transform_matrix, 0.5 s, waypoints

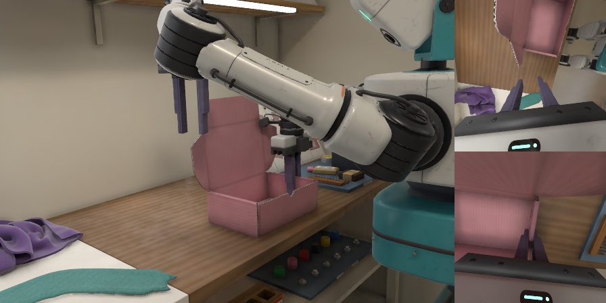R 450 -119 34, -1 -1 -100, -3 -100 1, 9. L 491 204 256, 0 0 -100, -95 -32 0, 39. Base. Camera -168 806 380, 67 -72 -20, -74 -67 -4
right matrix: 1.000 -0.027 -0.008 0.450 -0.027 -1.000 -0.011 -0.119 -0.007 0.012 -1.000 0.034; gripper: 0.009
left matrix: 0.316 -0.949 0.005 0.491 -0.949 -0.316 0.002 0.204 0.000 -0.005 -1.000 0.256; gripper: 0.039
base: 0.000 0.000 0.000

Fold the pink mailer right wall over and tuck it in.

right matrix: 1.000 -0.028 -0.011 0.450 -0.028 -0.999 -0.017 -0.119 -0.011 0.018 -1.000 0.033; gripper: 0.028
left matrix: 0.317 -0.949 0.004 0.491 -0.949 -0.317 0.001 0.204 0.000 -0.005 -1.000 0.256
